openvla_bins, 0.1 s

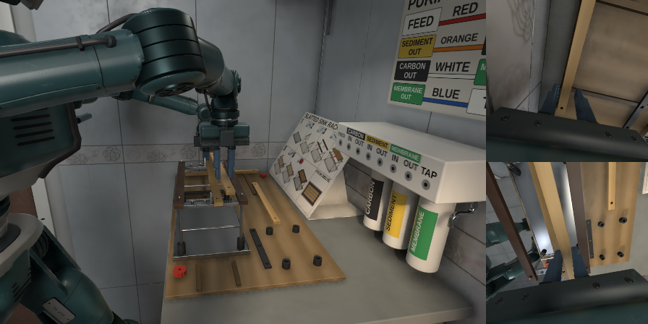R -46 27 704, -3 95 30, 97 -4 22, 19. L -149 7 1167, -3 93 35, 17 35 -92, 30. Base. Camera 432, 3 -95 -31

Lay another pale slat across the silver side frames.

128 129 129 127 130 129 0 128 128 128 129 128 128 69 128 128 128
